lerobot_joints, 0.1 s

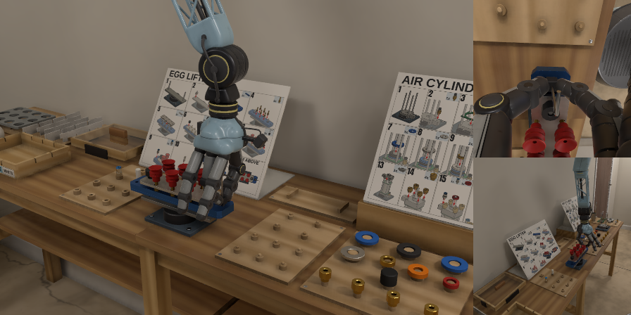R joints -10 79 -26 102 83 26 105, 600 -126 882, -5 0 -100, -100 6 5, 6, tips 0 -16 175, 30 108 171, 0 13 177, -30 95 177. Torso joints 876. Base. Camera -279 -722 1381, 79 50 -36, 53 -85 -1
{"j1.pos": -10.3, "j2.pos": 79.0, "j3.pos": -26.2, "j4.pos": 102.1, "j5.pos": 82.6, "j6.pos": 26.1, "j7.pos": 104.8, "grip.pos": 4, "thumb_x.pos": 0.0, "thumb_y.pos": -15.9, "thumb_z.pos": 174.8, "index_x.pos": 30.3, "index_y.pos": 107.6, "index_z.pos": 170.5, "middle_x.pos": 0.0, "middle_y.pos": 13.1, "middle_z.pos": 176.6, "ring_x.pos": -30.3, "ring_y.pos": 94.7, "ring_z.pos": 176.6, "t1.pos": 876.5, "forward.pos": 0.0, "left.pos": 0.0, "turn_left.pos": 0.0}

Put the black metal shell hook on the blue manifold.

{"j1.pos": -10.2, "j2.pos": 79.2, "j3.pos": -26.2, "j4.pos": 101.8, "j5.pos": 82.6, "j6.pos": 26.1, "j7.pos": 104.9, "grip.pos": 0, "thumb_x.pos": 0.0, "thumb_y.pos": -10.5, "thumb_z.pos": 172.8, "index_x.pos": 30.3, "index_y.pos": 107.0, "index_z.pos": 171.2, "middle_x.pos": 0.0, "middle_y.pos": 5.8, "middle_z.pos": 173.8, "ring_x.pos": -30.3, "ring_y.pos": 94.4, "ring_z.pos": 176.8, "t1.pos": 876.5, "forward.pos": 0.0, "left.pos": 0.0, "turn_left.pos": 0.0}
